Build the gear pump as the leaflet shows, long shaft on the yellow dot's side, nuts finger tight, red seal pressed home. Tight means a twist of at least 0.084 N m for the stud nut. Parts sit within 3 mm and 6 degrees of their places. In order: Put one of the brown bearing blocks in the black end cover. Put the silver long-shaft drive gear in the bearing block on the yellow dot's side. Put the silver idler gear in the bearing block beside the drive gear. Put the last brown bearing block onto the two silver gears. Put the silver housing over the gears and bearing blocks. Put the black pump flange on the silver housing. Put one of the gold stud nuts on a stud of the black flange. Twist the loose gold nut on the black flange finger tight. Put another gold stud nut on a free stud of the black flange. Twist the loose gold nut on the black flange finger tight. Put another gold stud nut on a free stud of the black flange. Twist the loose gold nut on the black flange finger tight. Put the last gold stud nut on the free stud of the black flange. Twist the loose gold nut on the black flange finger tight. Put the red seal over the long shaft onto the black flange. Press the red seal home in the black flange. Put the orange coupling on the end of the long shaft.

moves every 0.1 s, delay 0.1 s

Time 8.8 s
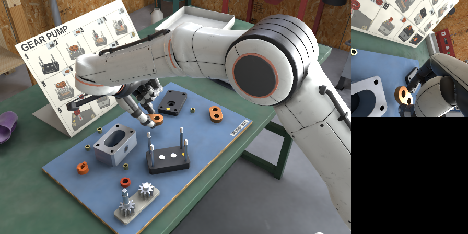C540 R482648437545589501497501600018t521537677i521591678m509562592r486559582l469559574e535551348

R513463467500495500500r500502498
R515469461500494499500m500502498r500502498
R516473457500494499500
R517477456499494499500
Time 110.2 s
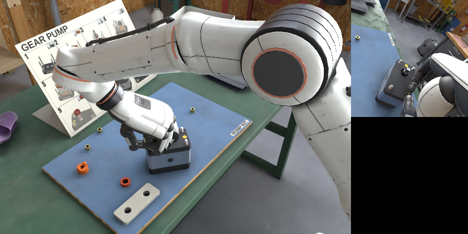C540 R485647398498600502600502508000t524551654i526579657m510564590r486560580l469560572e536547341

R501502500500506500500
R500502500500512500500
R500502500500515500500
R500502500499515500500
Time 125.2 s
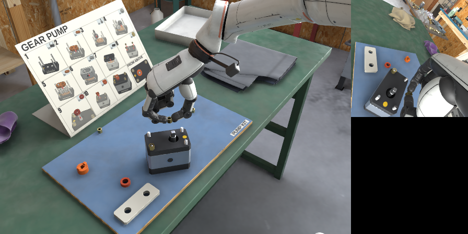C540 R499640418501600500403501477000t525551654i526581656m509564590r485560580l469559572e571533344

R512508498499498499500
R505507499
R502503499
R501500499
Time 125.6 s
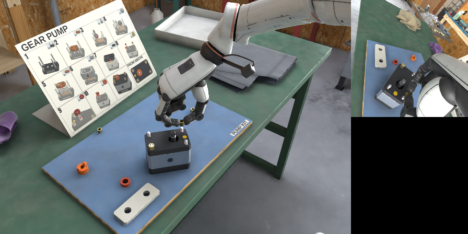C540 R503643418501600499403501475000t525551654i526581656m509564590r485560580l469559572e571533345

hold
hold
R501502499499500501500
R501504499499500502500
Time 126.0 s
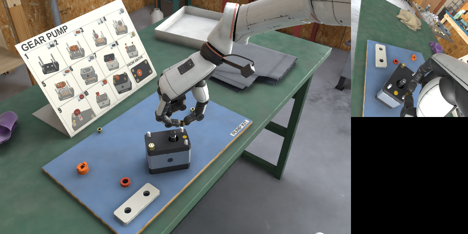C540 R504643418501600498403501475000t525551654i526581656m509564590r485560580l469559572e571534346

R501507499
R501508499
R501507499
R501505499500501500500
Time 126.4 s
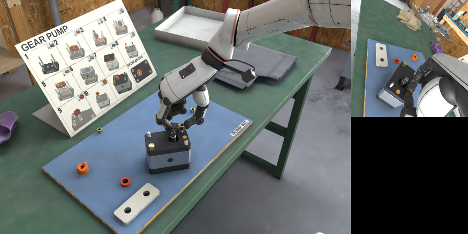C540 R504646418500600497403500475000t525551654i526581656m509564590r485560580l469559572e571534347

R501502499501507500500
R501500499501514500500
R502499499500517500500
R502500499500518501500
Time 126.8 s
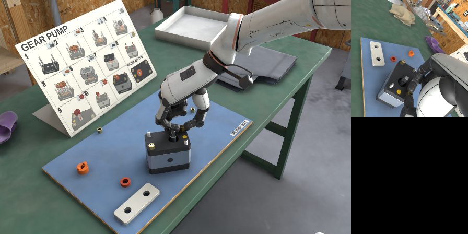C540 R504647418500600497400500495000t524551654i526581656m509564590r485560580l469559572e572532343

R502500499501518501500
R502499499501518500500
R502500499501517500500
R502500499501516500500
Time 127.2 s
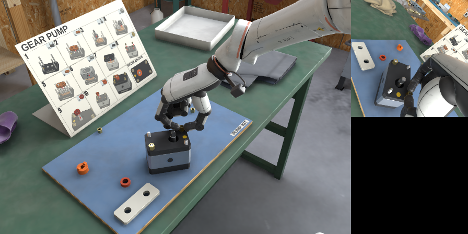C540 R504647417499600497402499518000t524551654i526581656m509564590r485560580l469559572e575530336

R502499499501510500500
hold
hold
Rt501503499i501495498
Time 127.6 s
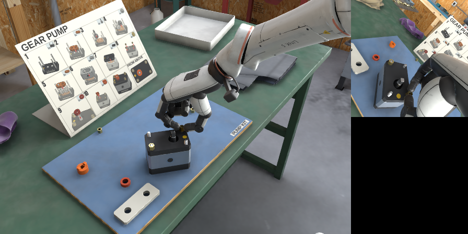C540 R504647417499600498404499526001t524551654i526582657m509564590r485560580l469559572e575529334

R501500499t500501500i500498500
Rt500499500i500501500
Rt500499500
Rt500498500i500502500
Rt500497500i500502500
Rt500495500i499505500m500499502r500499502l500499502
Ri499505500m500499508r500498506
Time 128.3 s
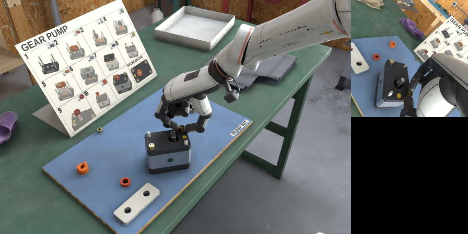C540 R504647417499600498404499526006t524547654i526585657m509564590r486560580l469559573e575529334

Ri499503500m500497510r500499505l501497507
Rm500499510r500498509l501499504
Rm500500503r500499507l502497505
R500500500500500498500m500500503r500499506l501498504
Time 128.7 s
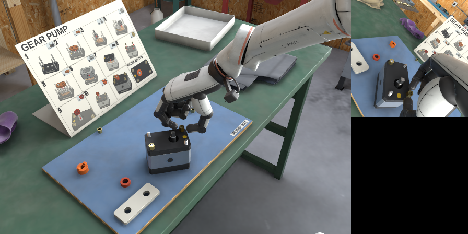C540 R504647417499600498404499526009t524545654i525589657m509562601r486557590l470556579e575529334

R500500499500500497500m500500503l501498504
R499499495r500500502l500500502
R500498491m500501503l500501502
R506499490
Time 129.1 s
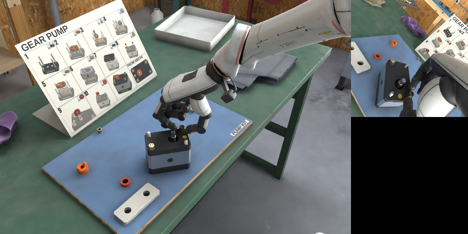C540 R504647416501600498404502526009t524545654i525589657m509561604r486557594l470555583e575528333

R512499494
R509498502
R503499510
R504500514
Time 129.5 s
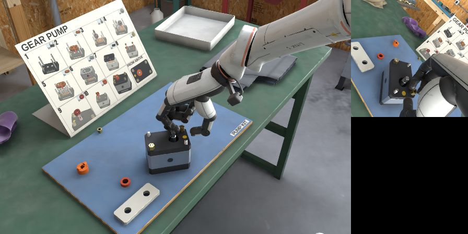C540 R507647415501600498403502526011t524545654i525591658m509562606r486557594l470555584e576528332

R506500512i500496498
R494500510
R480500507i501495498
R483500499i500498499
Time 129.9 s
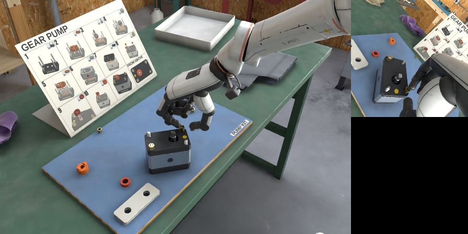C540 R504647420501600497404502526009t524545654i525588656m509562606r486557594l470555584e574530336

R495499491i500500501
R497498488i500501501
R495499488t502502500
R508499488
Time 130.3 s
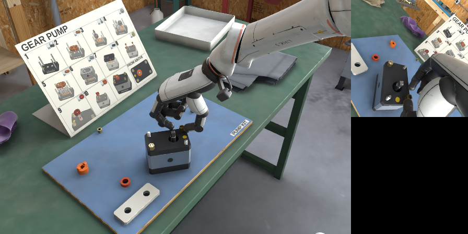C540 R502648416501600498403502526011t524543655i525588657m509562606r486557594l470555584e574529334

R523499491
R519499499
R506500508
R504501513i500497498
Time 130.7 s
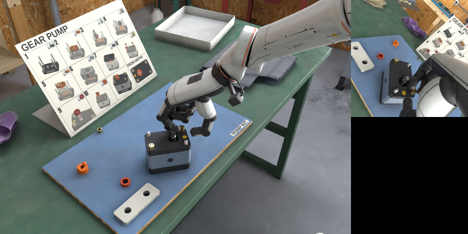C540 R507647415501600498403501526010t525545655i525591658m509562606r486557594l470555584e576528332

R506500513
R493500510i500496499l501500501
R478500507i500496499
R481500499i500499500
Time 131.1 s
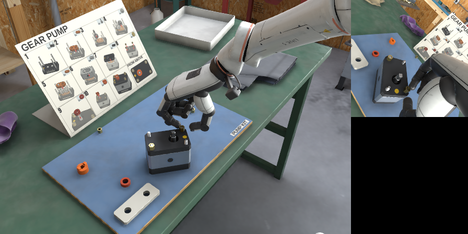C540 R503648420501600497404502526009t525545655i525588656m509562606r486557594l470555585e574530336

R495499491
R497498487t501502499
R495499487
R508500488t502504498
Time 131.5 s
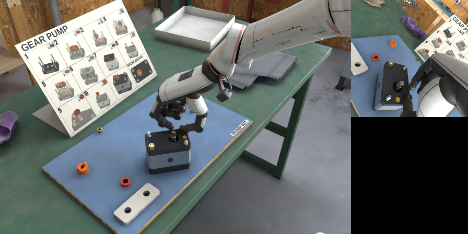C540 R501648416501600498404502526012t523542656i525588657m509562606r486557594l470555585e574529334

R522499491t502505498
R519499500t501502500
R506499508t500500501
R505500513t500499501i500498499
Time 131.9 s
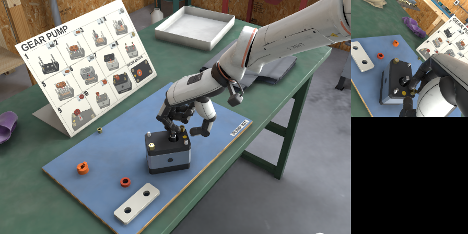C540 R507648415501600498403501526009t525546654i525590657m509562606r486557594l470555585e576528332

R507500513
R493499511
R478499508i500497499
R482499500
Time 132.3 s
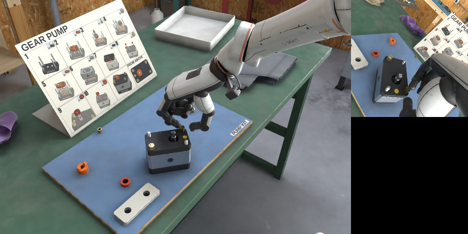C540 R504648420501600497404502526009t525545655i525589657m509562606r486557594l470555585e574530337

R495499491i500499500
R497499488i500501500
R495500488t502502499
R508500488
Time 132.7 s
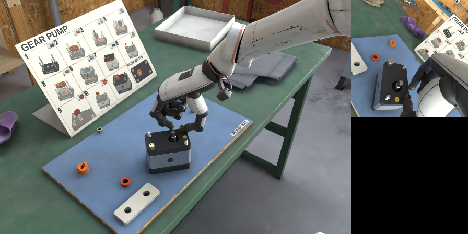C540 R502648416501600498403502526012t524542656i525589657m509562606r486557594l470555585e574529335

R522499491t502505498
R519499499i500499500
R506499507t499500500
R505500511
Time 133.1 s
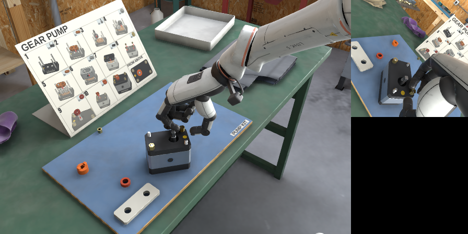C540 R507647416501600498404501526010t525546654i525592658m509562606r486557594l470555585e576528332

R506500511t500499501i500496499
R493499510i500495498
R479499507
R482499499
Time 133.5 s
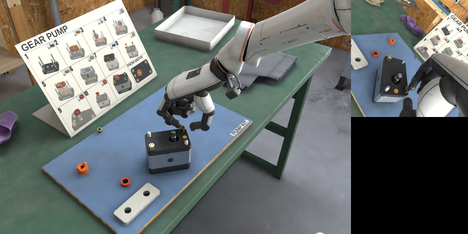C540 R504647421501600497404502526009t524544655i525588656m509562606r486557594l470555585e574530336

R495500490i500501500
R497499486t501502499
R496499486
R508500487
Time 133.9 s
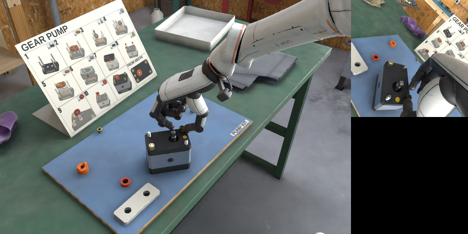C540 R502648416501600498403502526011t524543655i525589656m509562606r486557594l470555585e574529334

R522499491t502505498
R518499499t501502499
R506499508t500499500
R504500513t499499501
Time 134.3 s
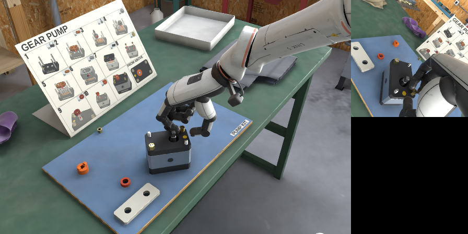C540 R507647415501600498403501526010t525546654i525591657m509562606r486557594l470555585e576528332

R506500513i500496499
R493499511i500495499
R478499508i500495499
R482499500i500498500
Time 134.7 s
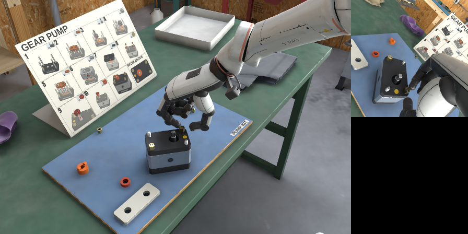C540 R503647420501600497404502526009t524545655i525588656m509562606r486557594l470555585e574530336

R495499491i500501500
R497498486t502502499
R495499487t503503499
R503500494t504505498
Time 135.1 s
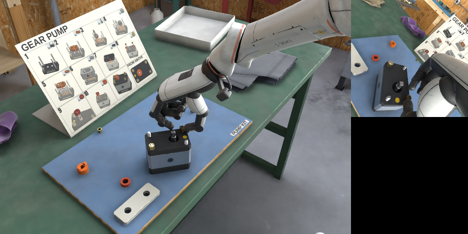C540 R501647416501600498403502526012t524542656i525589656m509562606r486557594l470555585e574529334

R513499501
R512499503t501504498
R505500500t499500500
hold
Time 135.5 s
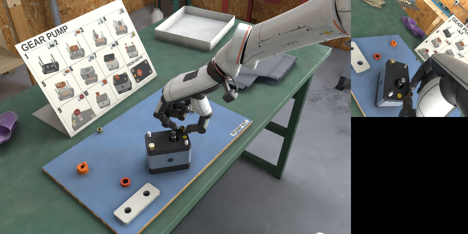C540 R505647417501600498404502526008t525546654i525589656m509562606r486557594l470555585e575529333

Rt499498501
hold
R499499496
R499499492
R505499491500501500500
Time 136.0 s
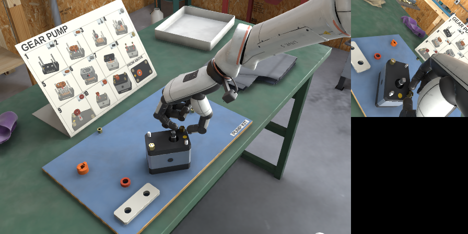C540 R504648416501600498404502526009t525545655i525589656m509562606r486557594l470555585e575528332

R511498495
R509499503
R503500510
R505501513i500497499
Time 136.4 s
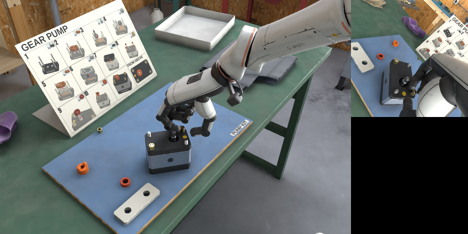C540 R507647415501600498404502527011t525545655i525591657m509562606r486557594l470555585e576528332

R506501512i500496499
R493499511
R479499509i500495499
R482499500i500498500
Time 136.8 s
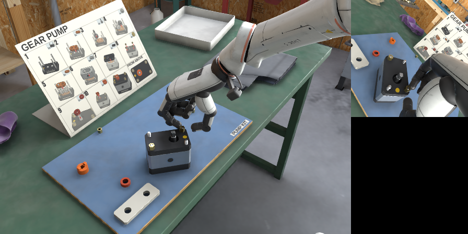C540 R505647420501600497404502527010t524544655i525588657m509562606r486557594l470555585e574530336

R495500491i500501500
R498499487i500501500
R496499487t502503499
R509499487t503504499
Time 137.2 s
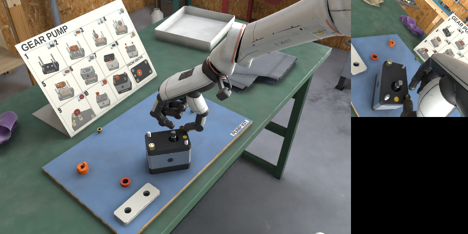C540 R502648417501600498404502527013t522541656i525588657m509562606r486557594l470555585e574529334

R523498490t503505498
R519498499t501502499
R506499508t499500500
R505501514
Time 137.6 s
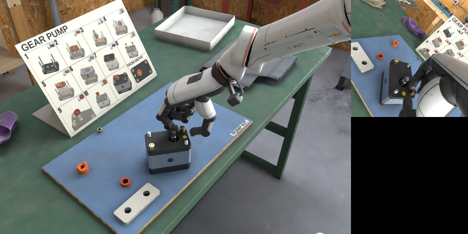C540 R507647414501600498404501527010t525546654i525592658m509562606r486557594l470555585e576528331

R506501513i500496498
R492499511i500494498
R478499507
R482499499i500498499
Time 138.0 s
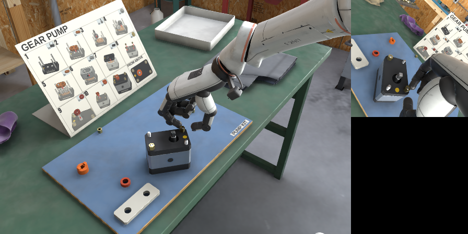C540 R505647420501600497404502527009t524545654i525588656m509562606r486557594l470555585e574530336

R494499491i500501500
R496499487
R495500487t503503499
R509501488
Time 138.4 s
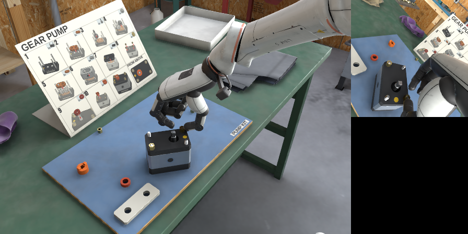C540 R502647417502600498404502527013t522541655i525588656m509562606r486557594l470555585e574529334

R523500492t504506499
R519500500t501502500
R506499508t499500500
R505501512t499499500
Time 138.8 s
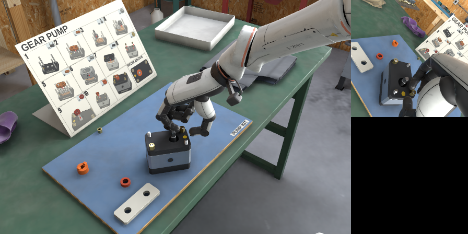C540 R507647415501600498404501527009t526546655i525592657m509562606r486557594l470555585e576528332

R506500512t499499500i500496499
R493500510
R479500507i500495499
R482499499i500499500
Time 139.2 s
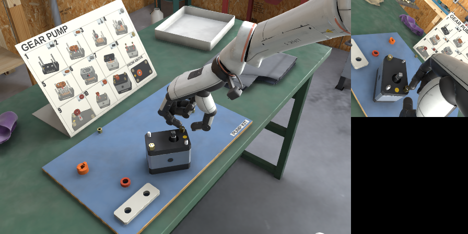C540 R505648420501600497404502527009t524545655i525588656m509562606r486557594l470555585e574530336

R495498492i500501500
R497498488
R495500487t503502499
R508500488t503504499
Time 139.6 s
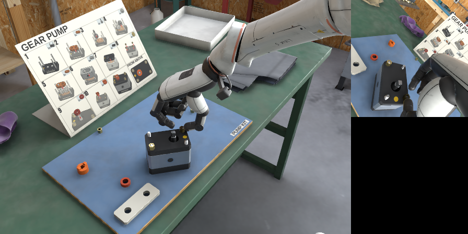C540 R502647418502600498404502527013t522541656i525588656m509562606r486557594l470555585e574529334

R522499490t503505499
R519499499
R506500507t499500500
R505501513t499499500i500496499
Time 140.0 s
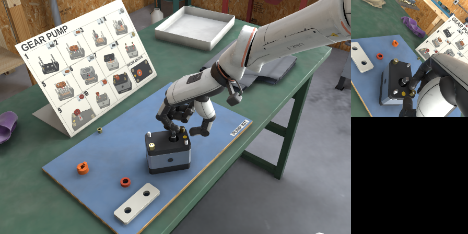C540 R507647415501600498404501527010t525546654i525592658m509562606r486557594l470555585e576528332

R506501512i500496499
R493500510i500495499
R479500507
R483499499i500499499
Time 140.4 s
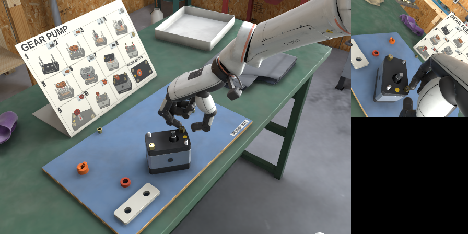C540 R505648420501600497404502527009t524545654i525588657m509562606r486557594l470555585e574530336

R495498491i500501500
R497498487
R495499487
R508500488t503504499
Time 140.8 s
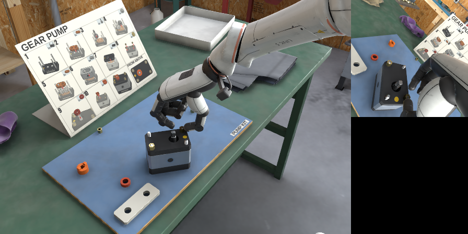C540 R502647416502600498404502527012t523542655i525588657m509562606r486557594l470555585e574529334

R523500490
R519500499
R506499508t499500500
R505500514t499499500i500497499
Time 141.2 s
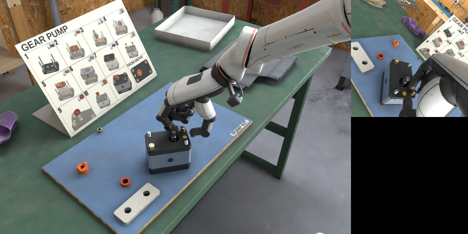C540 R507647415501600498404501527009t525546654i525591657m509562606r486557594l470555585e576528331

R507500514
R494500512i500495498
R480499509i500494498
R483499500i500498499
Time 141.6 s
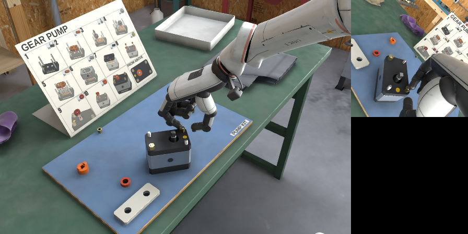C540 R505648420501600497404502527009t524545654i525588656m509562606r486557594l470555585e574530336

R495499491i500501500
R496499487
R495499488t502502500
R507500489
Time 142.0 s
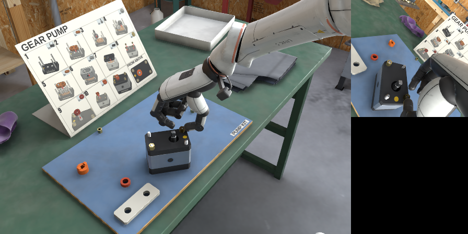C540 R502647417501600498404502527013t523541655i525589656m509562606r486557594l470555585e574529334

R521500492t503505499
R519500500t501502499
R507500508
R505501513t499499500i500497499
